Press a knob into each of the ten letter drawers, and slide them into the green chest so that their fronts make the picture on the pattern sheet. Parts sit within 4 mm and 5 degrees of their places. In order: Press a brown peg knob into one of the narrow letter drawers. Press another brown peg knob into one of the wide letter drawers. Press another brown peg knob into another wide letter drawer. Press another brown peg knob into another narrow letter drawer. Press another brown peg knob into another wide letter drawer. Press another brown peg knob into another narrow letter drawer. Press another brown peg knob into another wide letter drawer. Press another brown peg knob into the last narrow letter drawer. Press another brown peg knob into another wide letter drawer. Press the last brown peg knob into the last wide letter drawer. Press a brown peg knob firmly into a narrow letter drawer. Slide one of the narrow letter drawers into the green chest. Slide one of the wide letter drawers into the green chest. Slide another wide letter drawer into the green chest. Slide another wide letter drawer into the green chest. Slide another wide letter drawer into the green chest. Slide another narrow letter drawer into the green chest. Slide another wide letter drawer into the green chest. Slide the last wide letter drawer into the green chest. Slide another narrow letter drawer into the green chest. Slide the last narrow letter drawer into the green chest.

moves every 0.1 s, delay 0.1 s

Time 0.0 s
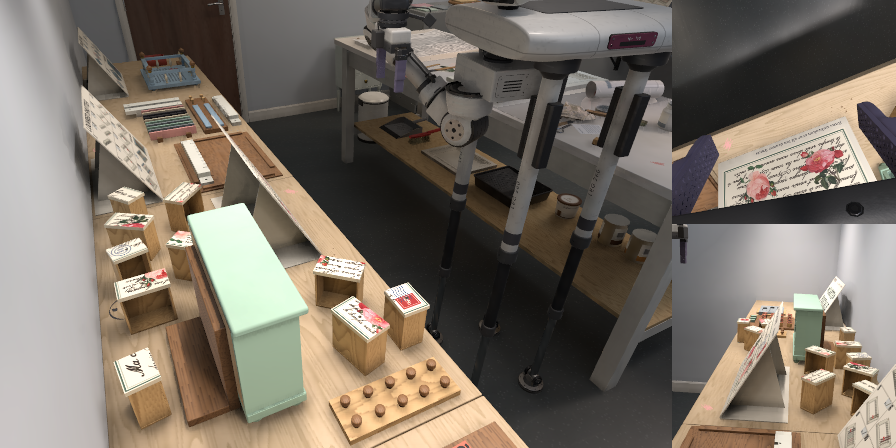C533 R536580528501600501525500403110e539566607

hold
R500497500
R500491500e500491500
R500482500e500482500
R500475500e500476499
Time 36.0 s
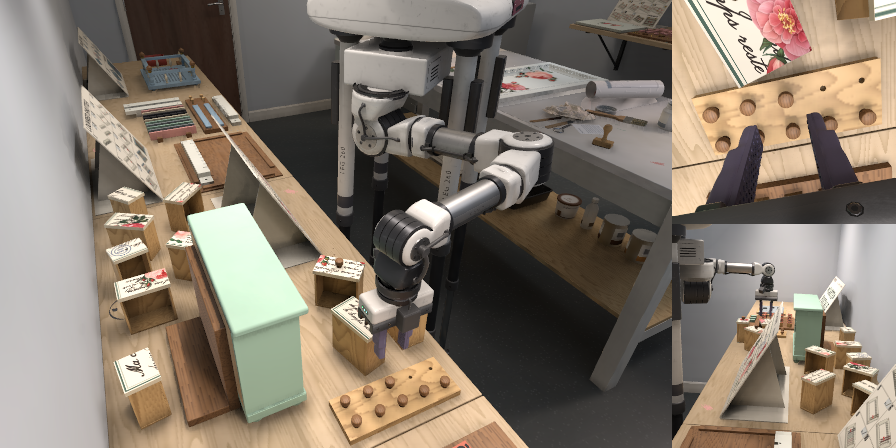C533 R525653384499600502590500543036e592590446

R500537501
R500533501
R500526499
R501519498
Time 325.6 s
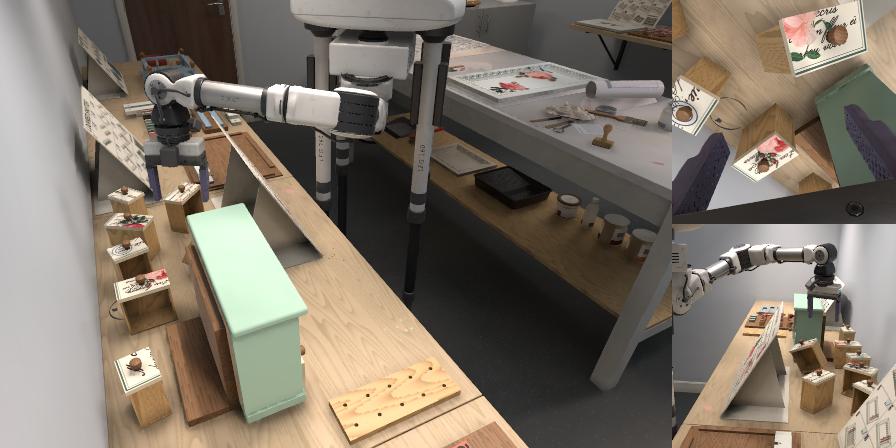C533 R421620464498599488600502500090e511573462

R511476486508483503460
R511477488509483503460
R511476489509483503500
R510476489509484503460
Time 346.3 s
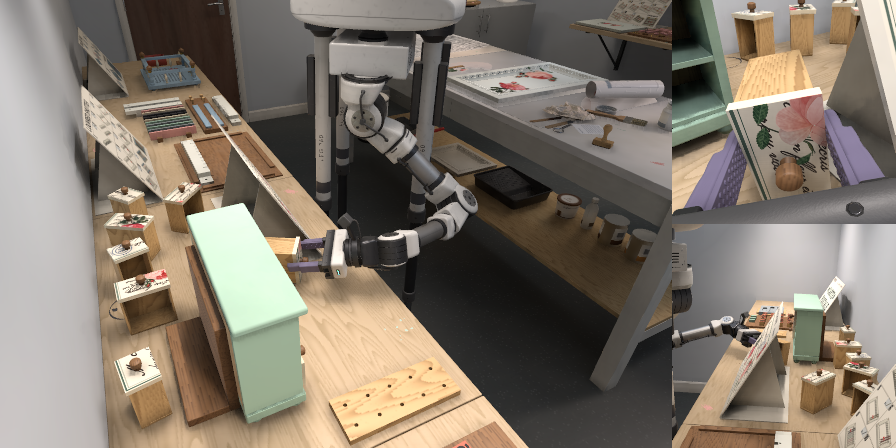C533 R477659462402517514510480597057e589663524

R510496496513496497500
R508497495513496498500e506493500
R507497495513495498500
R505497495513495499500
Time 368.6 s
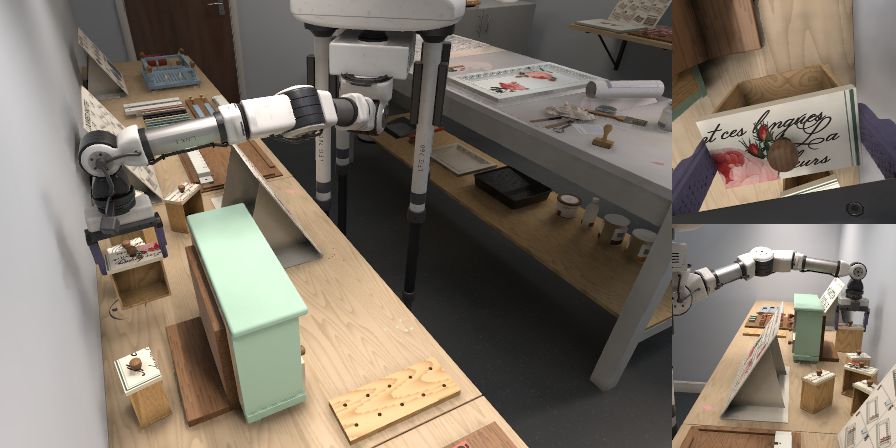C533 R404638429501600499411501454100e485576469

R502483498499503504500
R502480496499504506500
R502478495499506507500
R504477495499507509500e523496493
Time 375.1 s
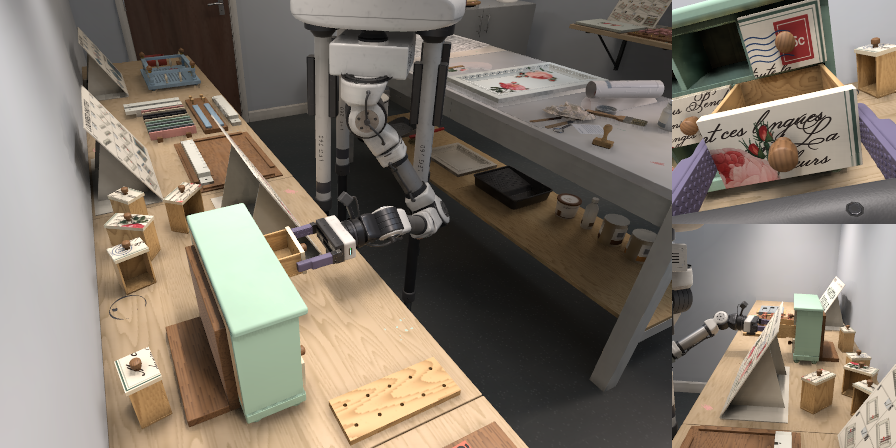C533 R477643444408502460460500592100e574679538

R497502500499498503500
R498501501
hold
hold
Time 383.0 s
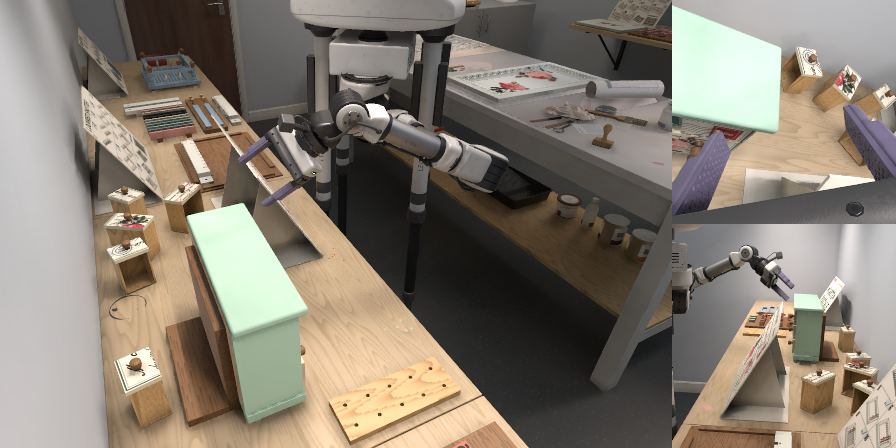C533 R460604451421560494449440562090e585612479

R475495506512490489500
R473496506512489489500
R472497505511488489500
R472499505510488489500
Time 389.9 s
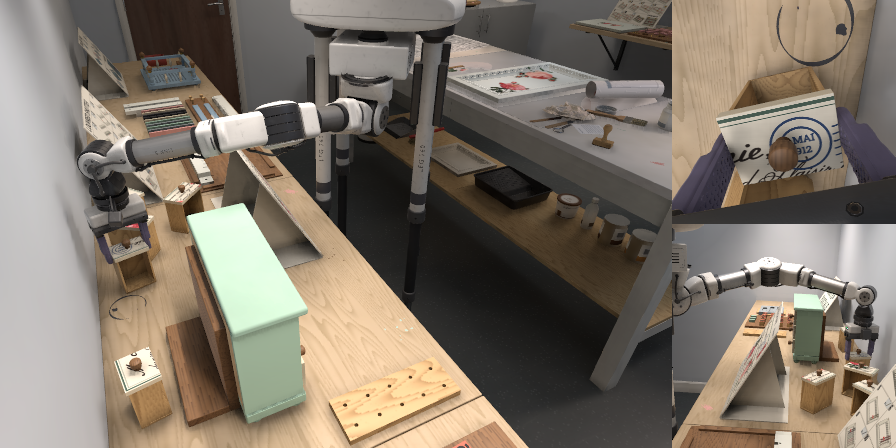C533 R386655460502600499422501438074e474584473

R500490500
R500489500
R501488500
R501488501
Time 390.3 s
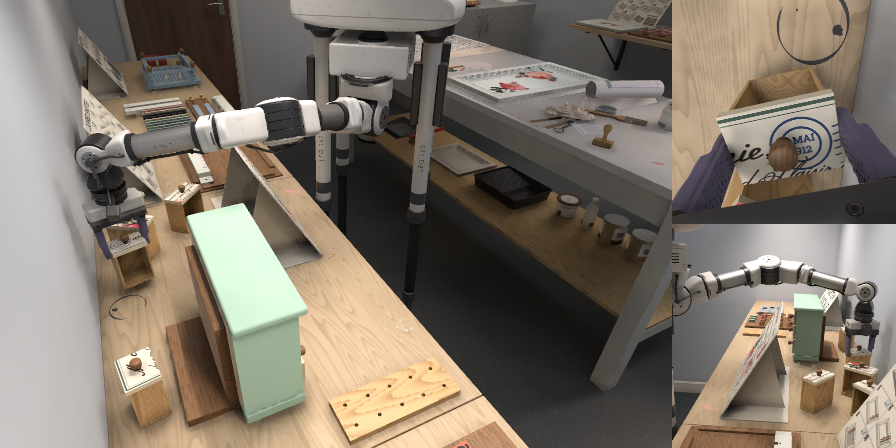C533 R386651459502600499422501438074e474582473

R500489501
R499490501
R499492500
R500495500
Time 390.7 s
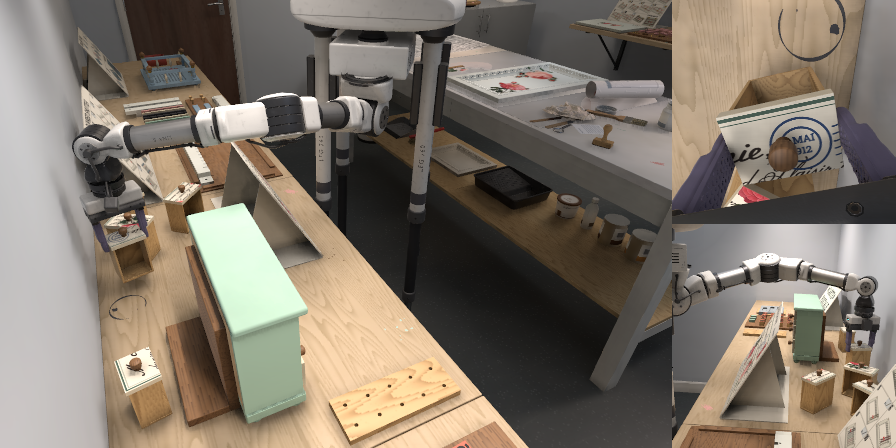C533 R386647460501600499422501438074e475580474

hold
hold
hold
R500498500
R500496499
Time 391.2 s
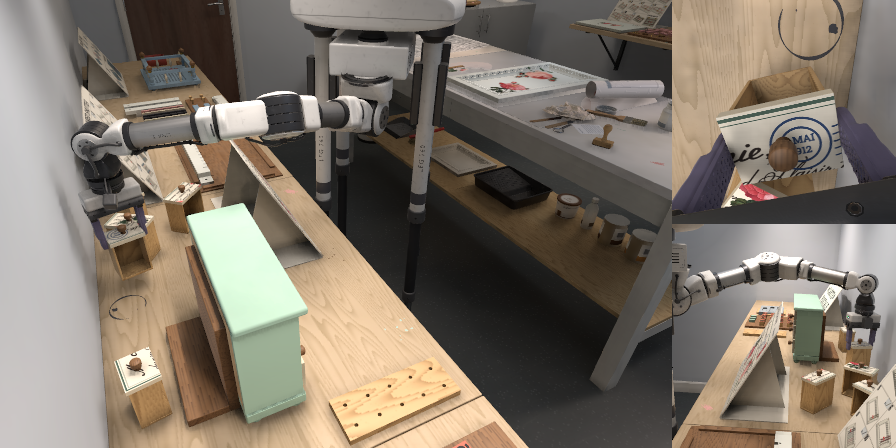C533 R386645460502600499422501438074e475579474

R500494500
R501492500
R501490500
R500489500
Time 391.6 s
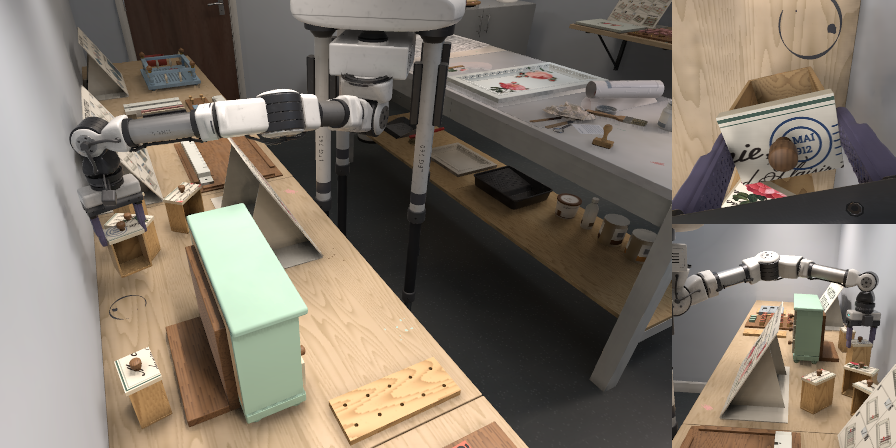C533 R386643460501600499422501438074e475578474

R499489500
R499490501
R500494500
hold
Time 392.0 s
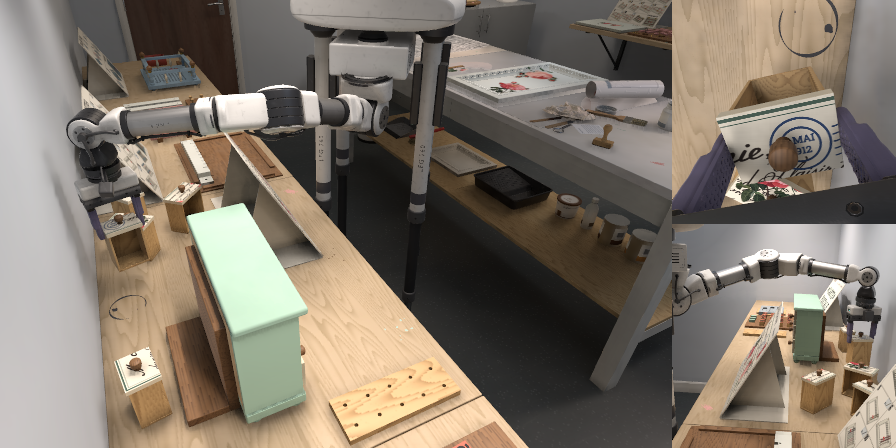C533 R386638460501600499422501438074e475577475

hold
hold
R501497500
R501494500
R502488500499501501500
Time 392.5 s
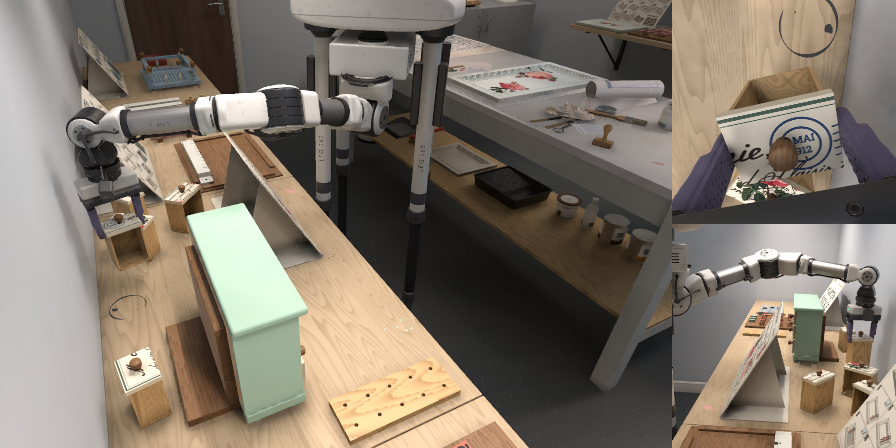C533 R386638460502600499422501438074e475576475

R504483500498503501500
R508478499496505502500e514488496
R512474499495507503500e520490492
R516470497494509504500e528492487
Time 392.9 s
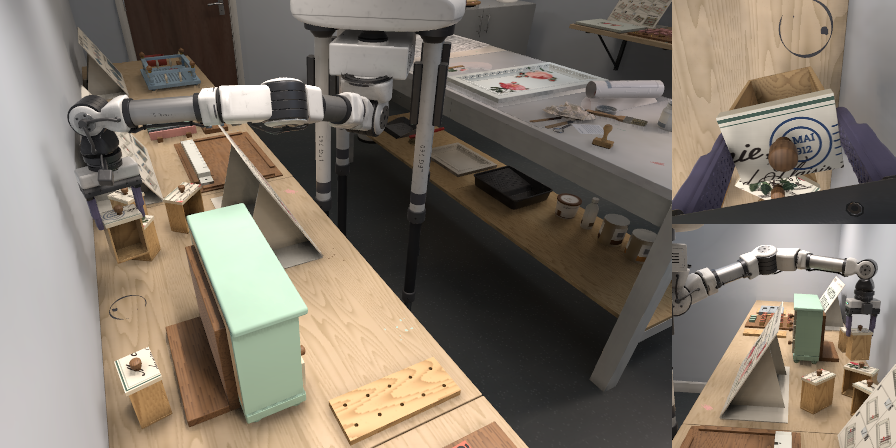C533 R388632460500600496419498441074e478573475

R520468495493511505500e532496485
R524467495492513506500e537501482
R528466495491514506500e541503483
R530465496490515506500e542504484
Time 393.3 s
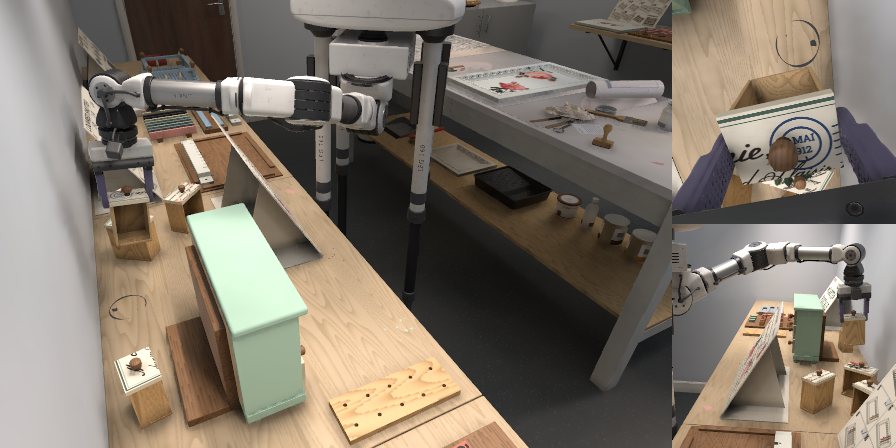C533 R396619458491599487412486455074e491571468

R531467497489515506500
R532468496489515507500e547494492
R533469495489515506500e546501492
R537471495490515506500e546511492
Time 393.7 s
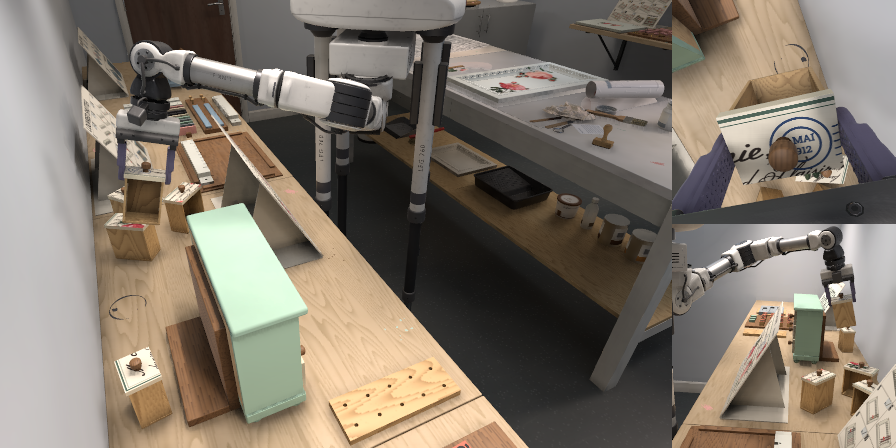C533 R408605456478594475407472478074e510570463

R539472494489515506500
R542475494489515506500
R543477494489515506500
R545482493489515506500e557519503
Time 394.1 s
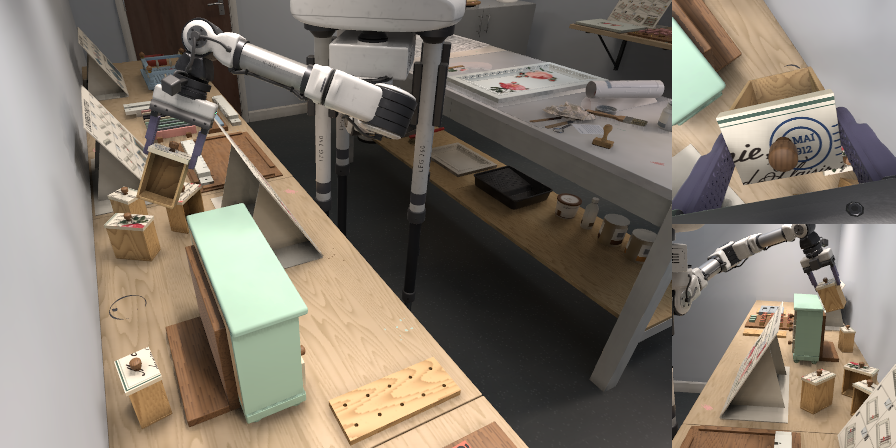C533 R424593454463587467408462503074e531573461

R548486491489515506500
R551490492488515505500e562524513
R552494493488515505500
R550499492488515505500
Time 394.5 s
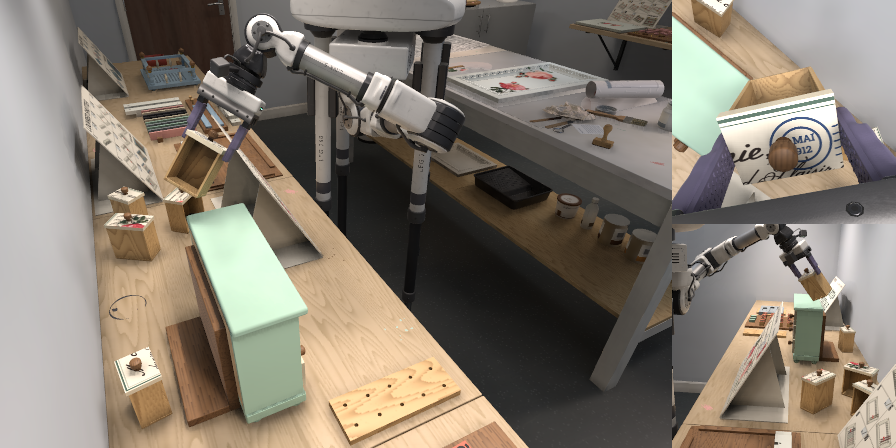C533 R444587450448577463415457530074e555582464

R548505489488514505500
R548511489488514505500
R550515490487514505500
R548519490486514505500
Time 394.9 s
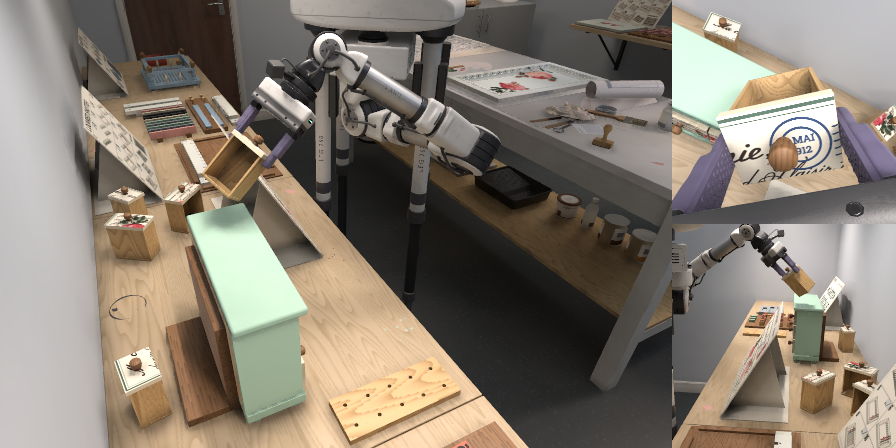C533 R464588447435566462427458554074e577600473

R544523488486513505500
R538526488486512505500
R534529488485511505500
R527530488485511506500
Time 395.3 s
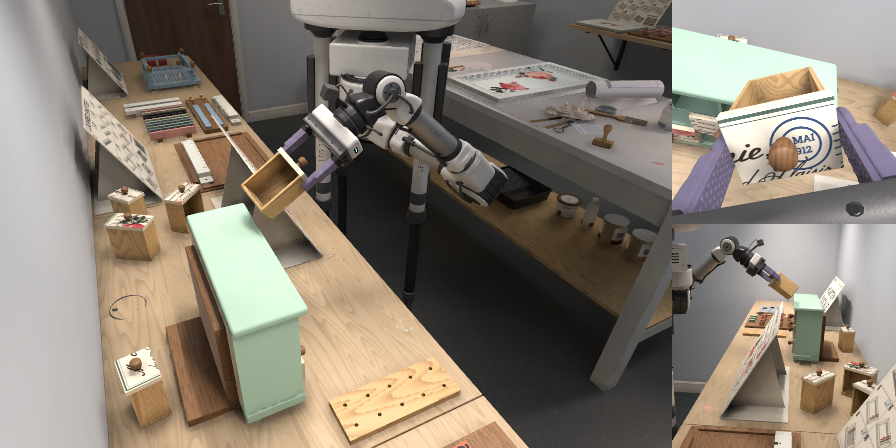C533 R483597442423553464442466574074e589628487

R521530488485510506500
R514529490485509506500
R510527491486508505500
R507525493487507505500
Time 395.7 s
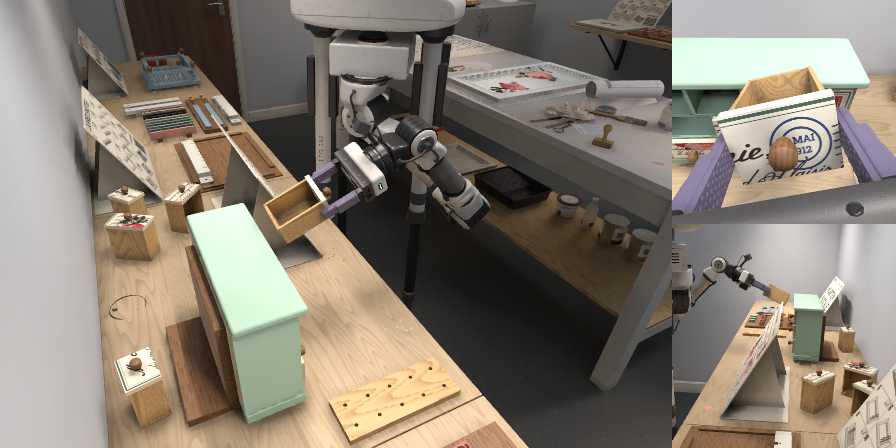C533 R492609437414538465456479587074e586652501

R505524493488505505500
R503521494490505504500
R501518494491504503500
R500515494492504503500
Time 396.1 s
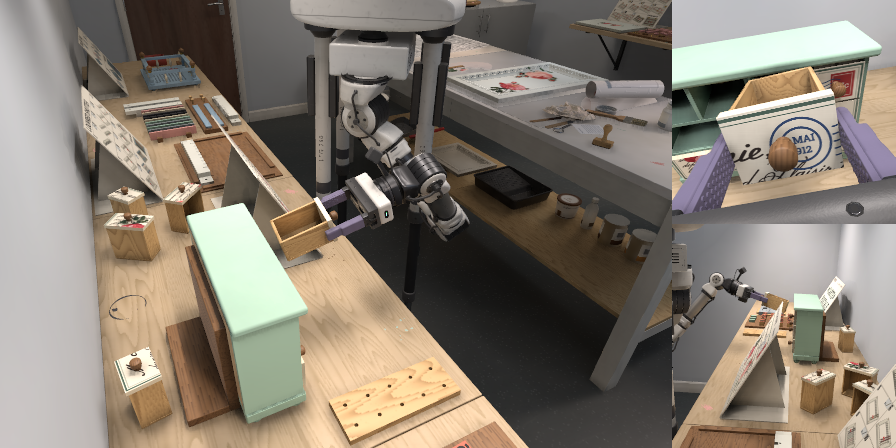C533 R494619434409525468465492593074e579667510

R498512494493503503500
R496509495495502502500
R494507496497501501500
R495505498499501501500
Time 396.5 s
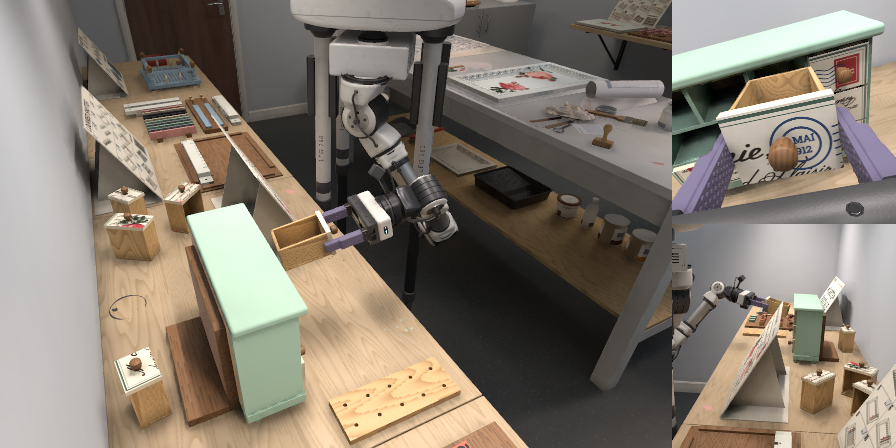C533 R494624432407519470469499595074e573673513

R496502498
hold
R499500500499500500500
R501500500
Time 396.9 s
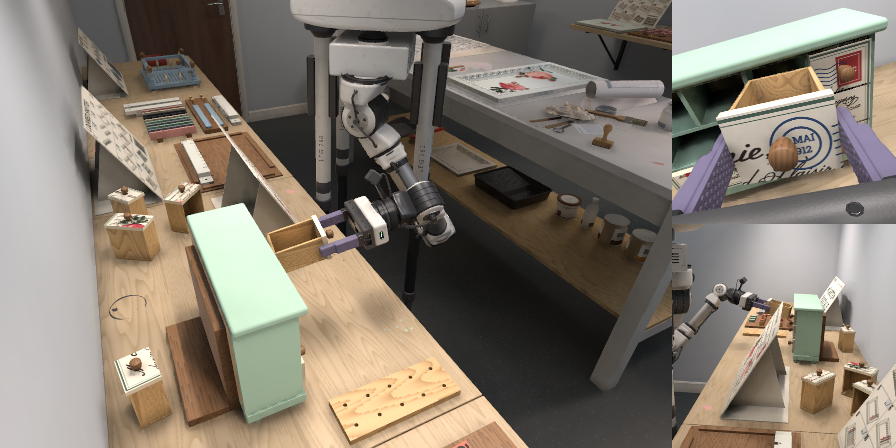C533 R492625431406518470470500595074e572674512

hold
R500499499
R496500498
R492500496
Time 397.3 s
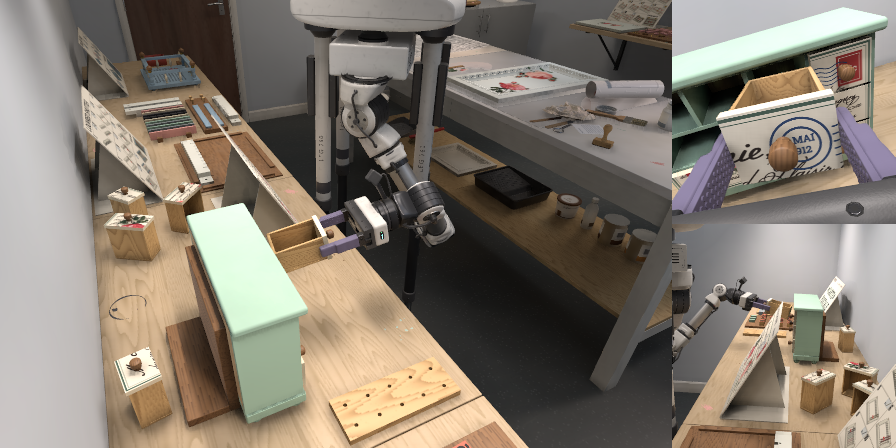C533 R492625431406517470470501595074e572674512

R491500495501500501500
R492500496
R494500497
R495500498
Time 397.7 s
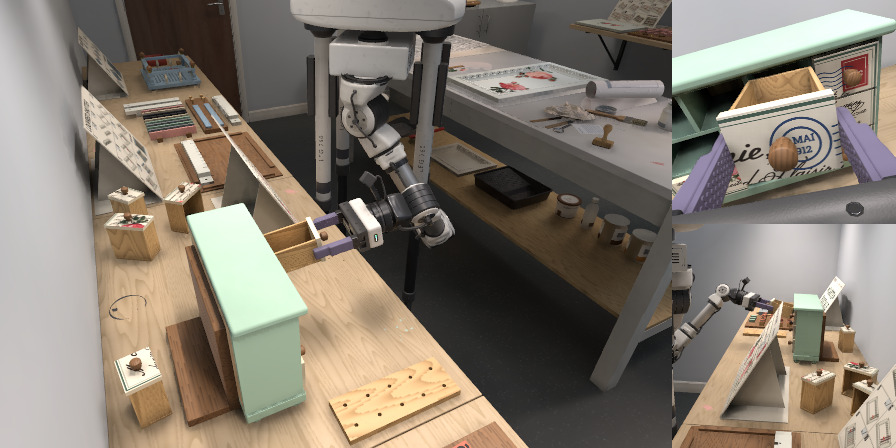C533 R488626429406517470470500595074e571673510

R496499498
R497499498
hold
R499499499499499501500
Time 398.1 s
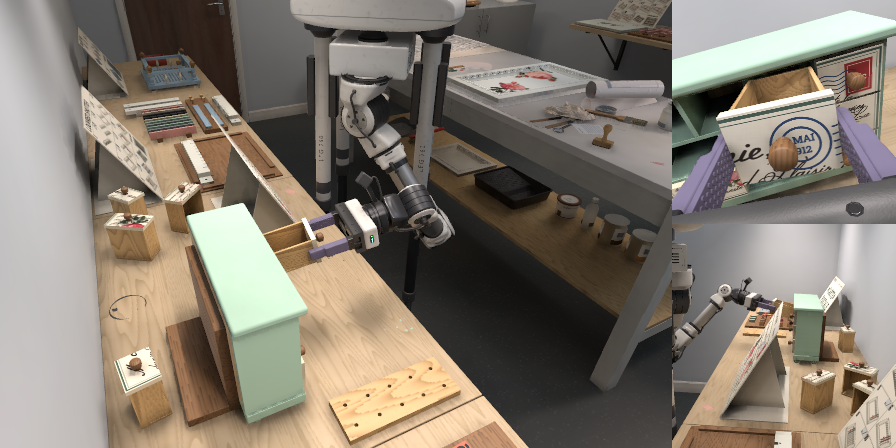C533 R487625429406517470470500595074e571673509

R498500500499498502500
R498502501499497504500
R497504501498496505500
R496504501498495506500
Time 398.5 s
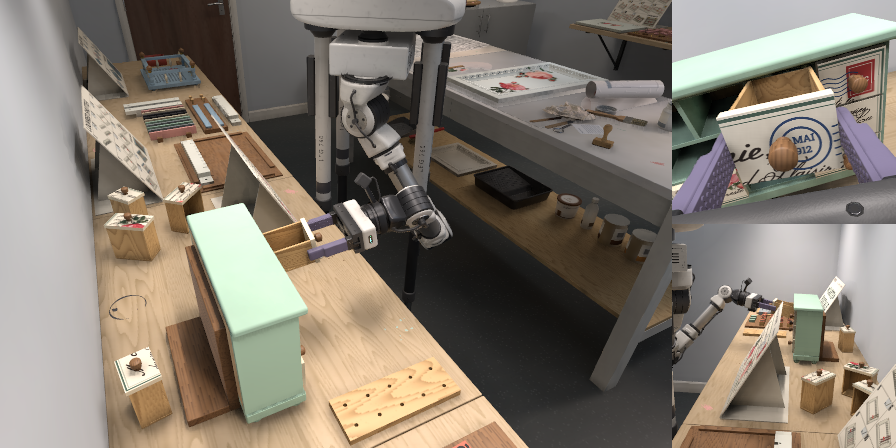C533 R486626429406514468468500595074e569675511

R495504501498495506500
R495505502498495506500
R495505501497495506500
R495505501498495505500
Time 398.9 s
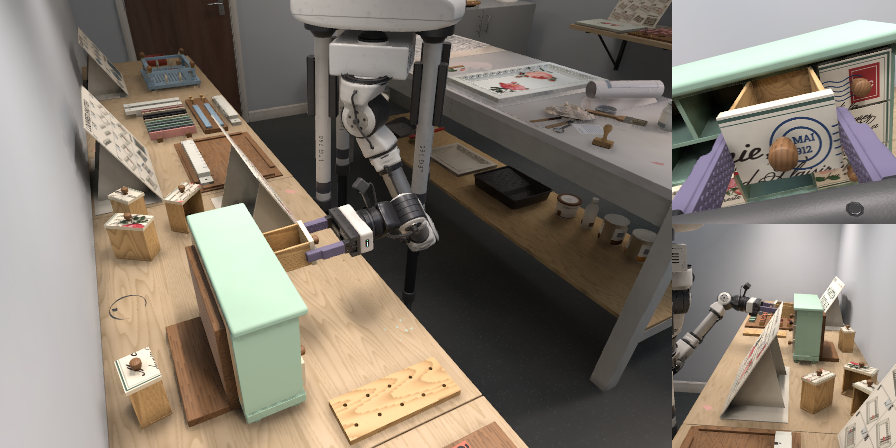C533 R484627429408505462462500592074e562682517

R496503501498497504500
R497502501499498503500
R498501501
hold
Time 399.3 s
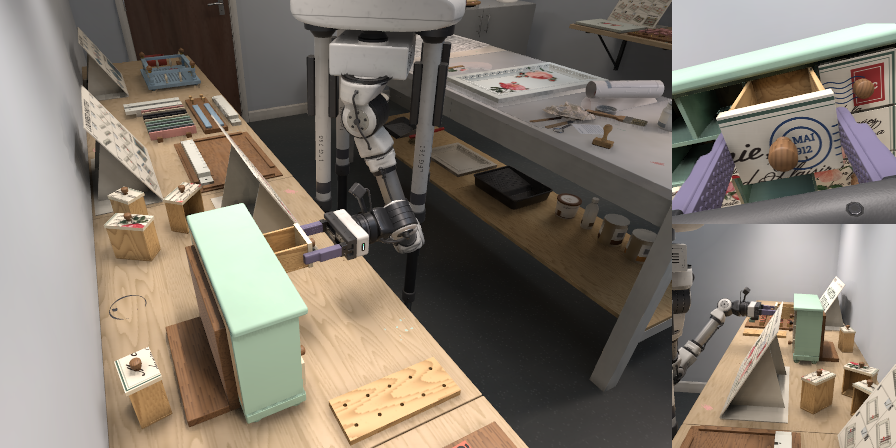C533 R483629430410498457457500590074e554687522

hold
hold
R498500500
R496500499
R493500497
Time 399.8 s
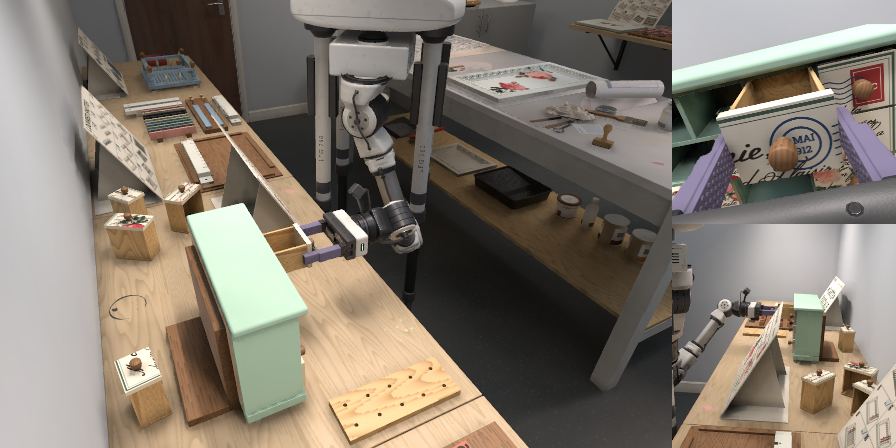C533 R482629430410498457457500590074e554687523

R491500496
R489500495
R487499494
R487499493
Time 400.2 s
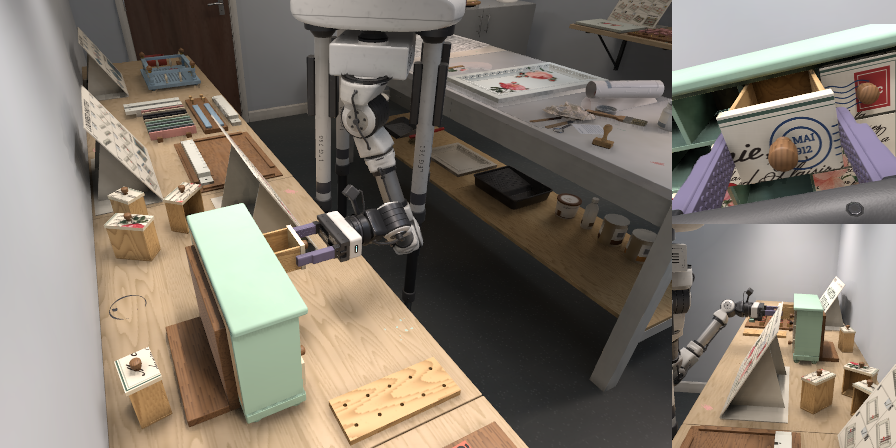C533 R479629428410498457457500590074e554686521

R487500494
R489500495
R490500496
R491499497
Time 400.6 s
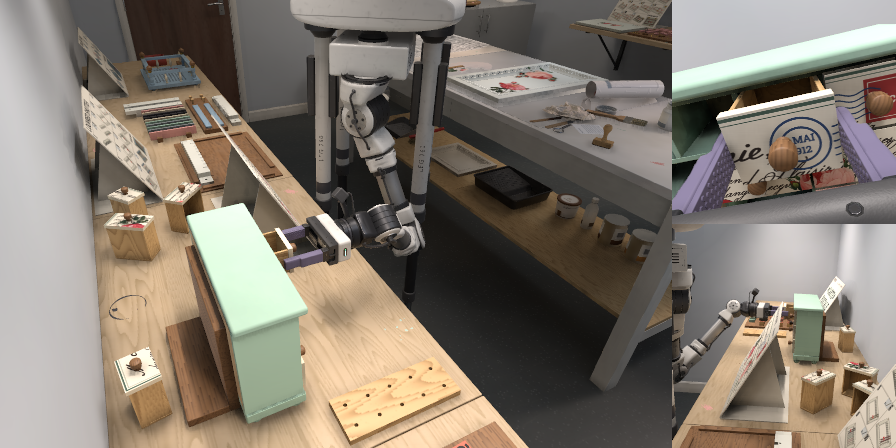C533 R473629426410498457457500590074e554685517

R492500498
R494500498
R496500499500501500514
R498499500500501500508
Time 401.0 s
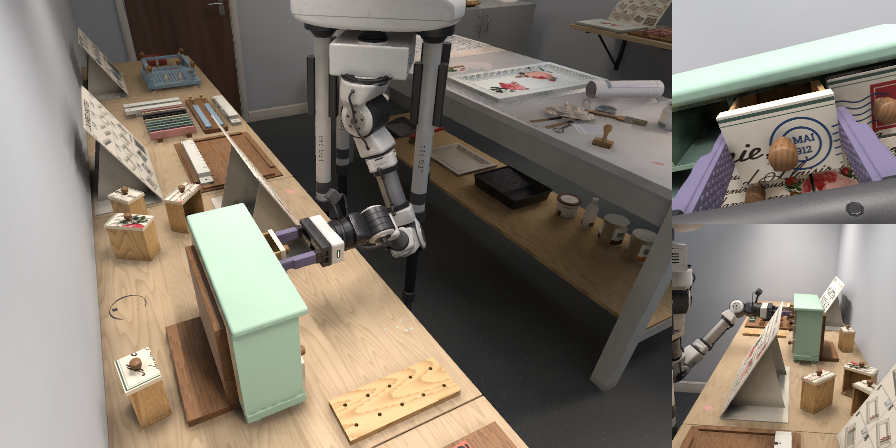C533 R471629425410498456456500590074e554684515

hold
hold
R499500500
hold
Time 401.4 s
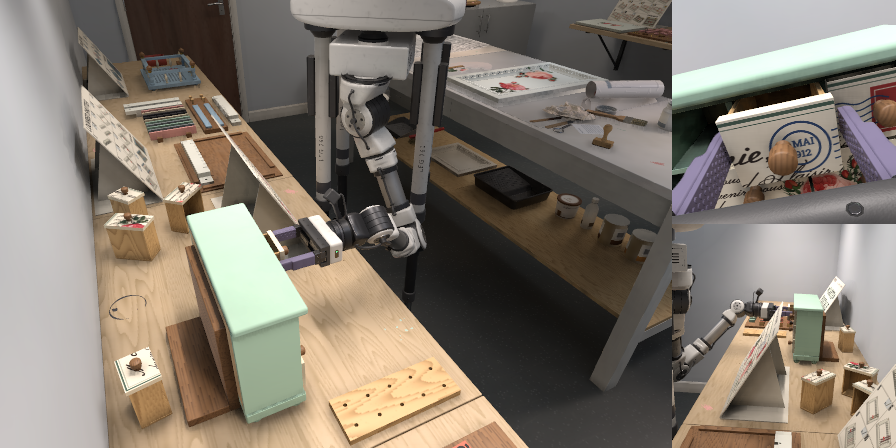C533 R470629425410498457457500590082e555684514

hold
R502500501
R505500502
R507500503
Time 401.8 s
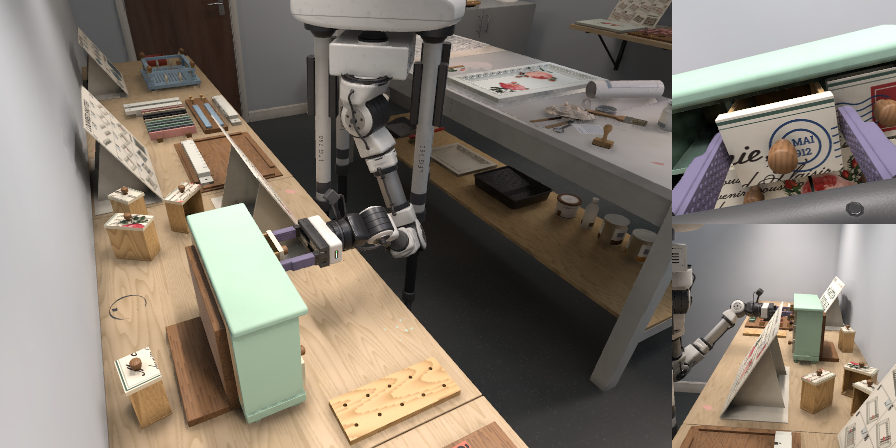C533 R470629424410498457457500590082e555684515

R509499504
R509499504
R508500504
R507500503
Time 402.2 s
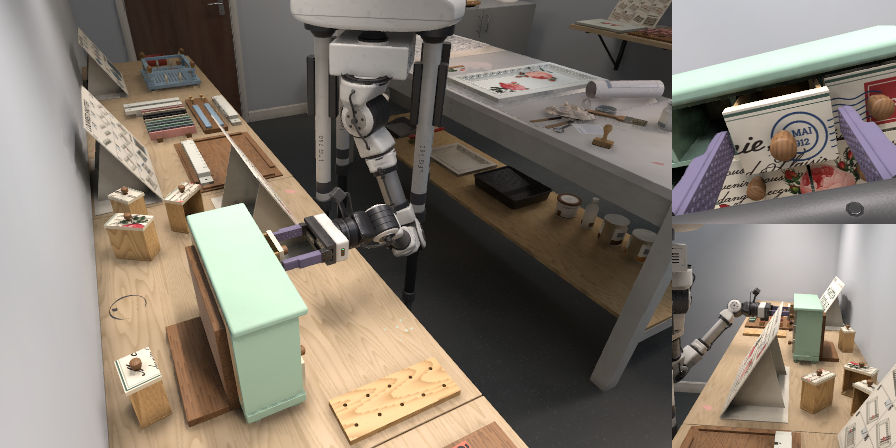C533 R473629426410498457457500590082e555685517

R505501503
hold
R501500500
hold
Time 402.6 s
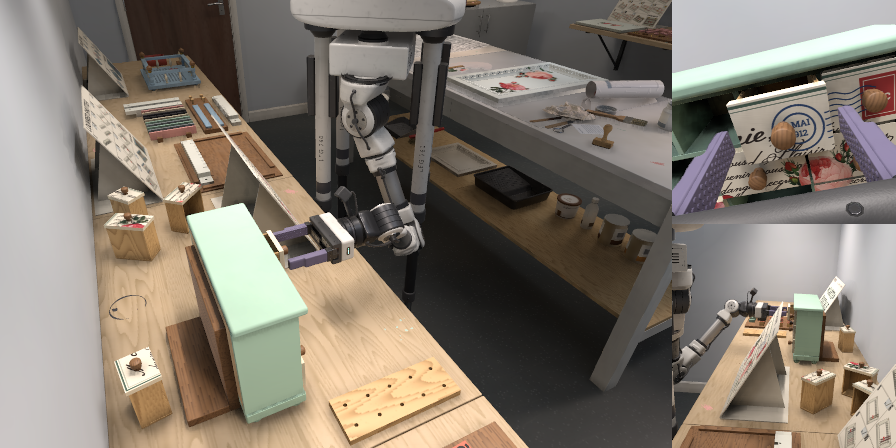C533 R475629427410498457457500590082e554685518

R500500500500500500474
hold
hold
hold
hold
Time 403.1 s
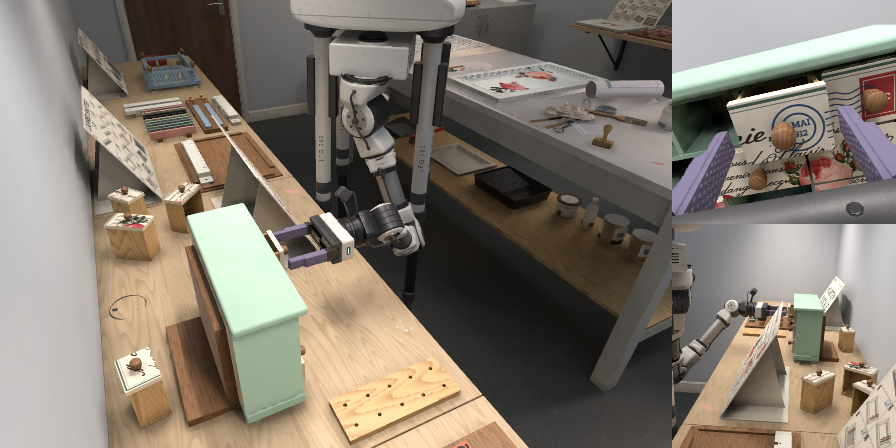C533 R475629427410498457457500590082e554685518

hold
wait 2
R499500499
R498501498
R496501497
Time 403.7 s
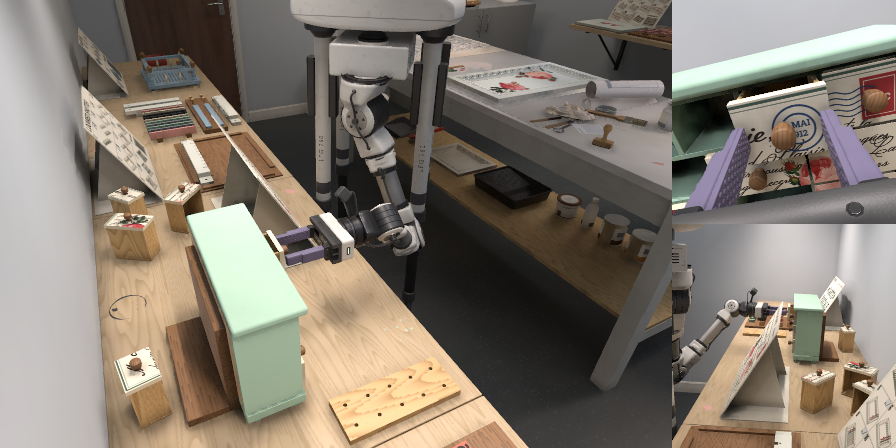C533 R475629427410498457457500590056e554685518

R494500497
R491500496
R490500495
R490500495
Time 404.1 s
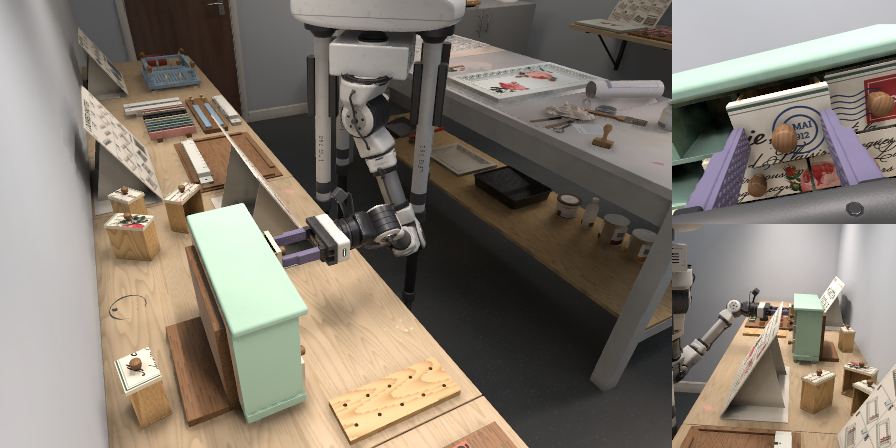C533 R473629426410498457457500590056e555685516

R491500496
R492500497
R494500497
R496500498
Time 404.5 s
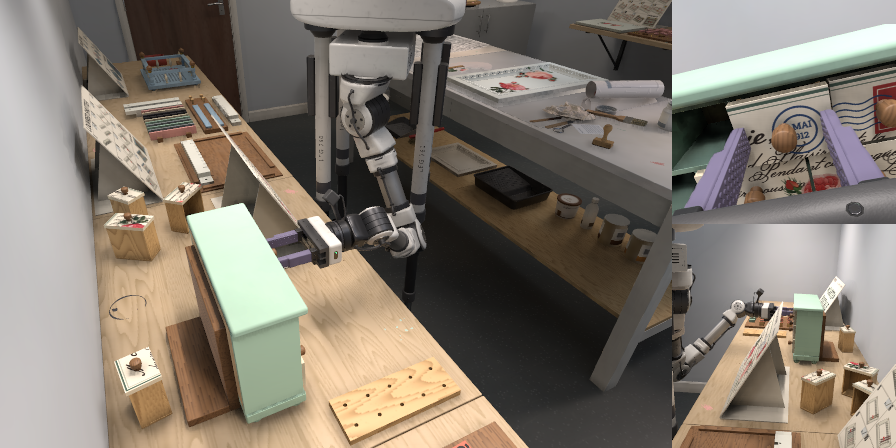C533 R469629424410498457457500590056e554684514

R497500499
R499500499
hold
hold
R502501501
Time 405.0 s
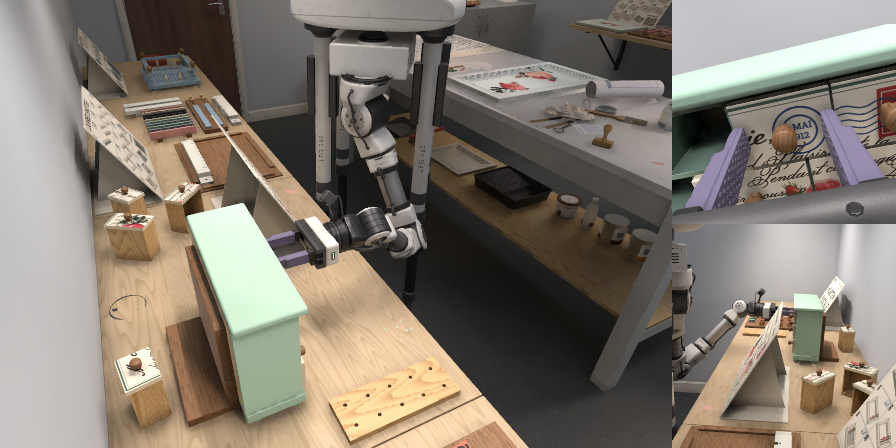C533 R468629423409498457457500591056e555683513

R506500503
R512498507501500499500
R516494512503501498500
R512486517506503495500
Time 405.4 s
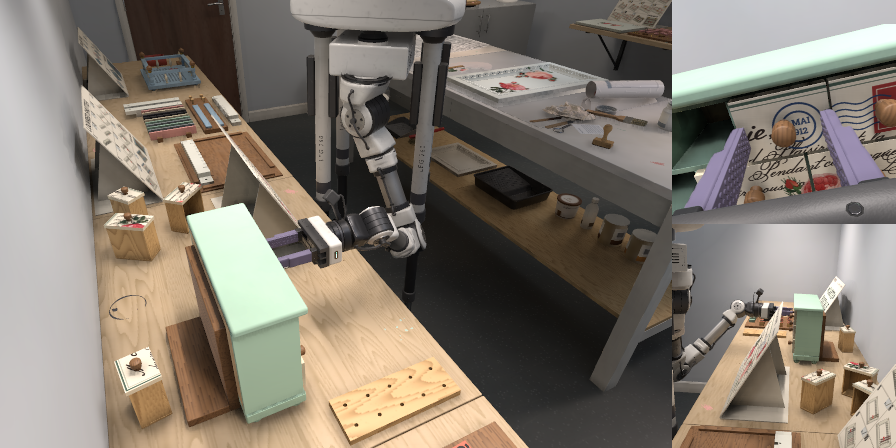C533 R470629425410499457457500590056e555684515

R504478520509505492500
R495473522512506490500
R490471524514507490500
R487472526515507489500
